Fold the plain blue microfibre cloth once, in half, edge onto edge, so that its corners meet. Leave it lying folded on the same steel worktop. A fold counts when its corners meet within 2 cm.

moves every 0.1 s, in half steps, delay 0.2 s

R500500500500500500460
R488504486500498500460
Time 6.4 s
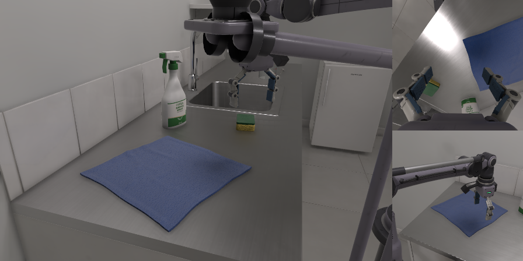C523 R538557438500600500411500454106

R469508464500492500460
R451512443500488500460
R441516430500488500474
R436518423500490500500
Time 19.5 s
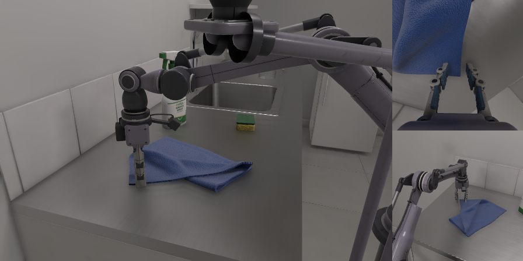C523 R467594406500600500523500403039

hold
R500502500
R500504500
R500504500
R500504500
hold
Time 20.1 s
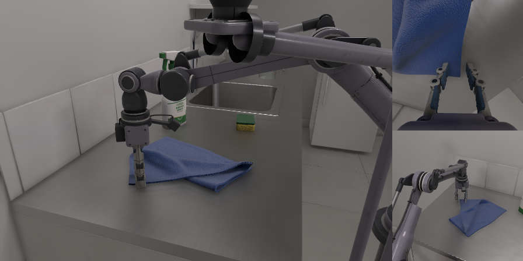C523 R467594406500600500523500403040

R500504500500500500487
R499504506
R497504510500500500477
R496504512
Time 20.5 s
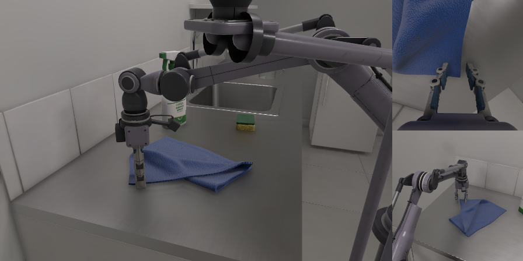C523 R467594407500600500523500403029

R496504512498500500492
R496504514500500500493
R498504512
R499504510500500500500
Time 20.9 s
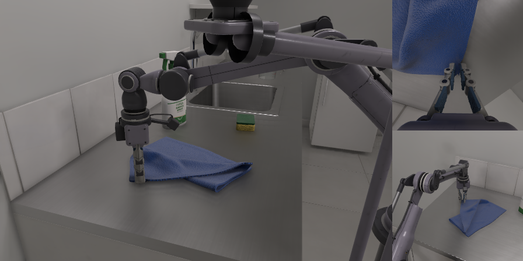C523 R466595409500600500523500403006

hold
hold
hold
R499480508500514502500
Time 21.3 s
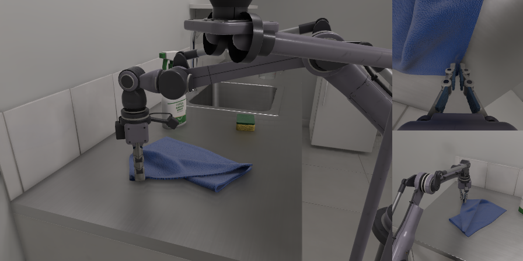C523 R466595410500600500523500403006

R500460518501530504500
R498450530501534506490
R497446538501534508500
R498446548501534508500
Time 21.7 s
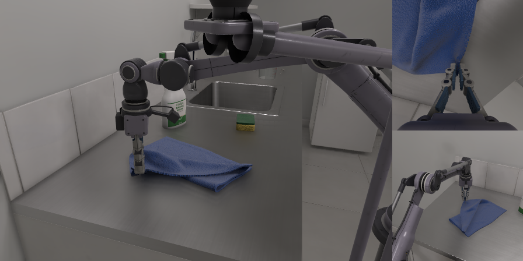C523 R466587414497600501506501400005

R497454552501534506500
R497464552499534506500
R498476548499534506500
R498488542501534508500
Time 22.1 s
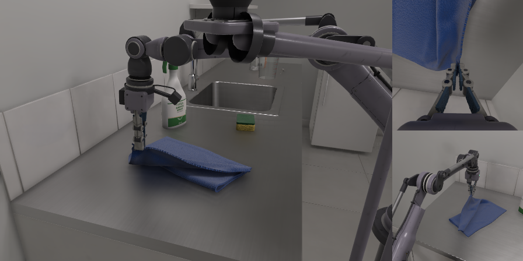C523 R465577425493600502481501402004

R498496534503532506500
R500500518501520504500
hold
R500500500500502500500
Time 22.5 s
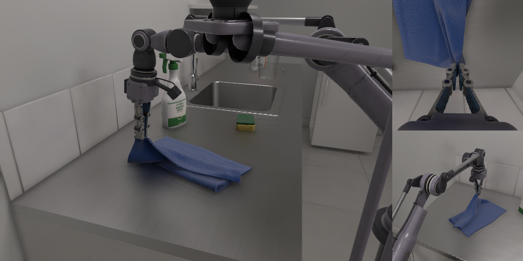C523 R465575432489599505460500408004

R500500500
hold
hold
hold
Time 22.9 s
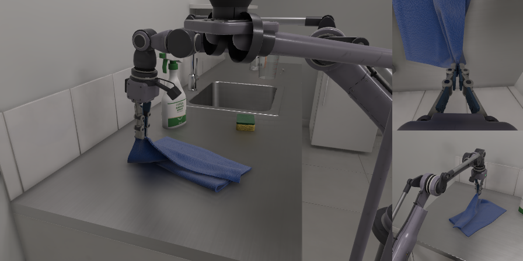C523 R465576432489599505459500409004

R513486524500510500500
R526474548500520500500
R534476563500524500500
R535488567500524500500
R529508570500524500500
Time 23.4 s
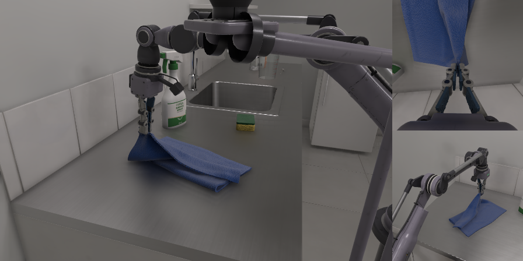C523 R468572439490599505451500413004

R521528569502522500500
R514544562502512500500
R511554556
R508560545
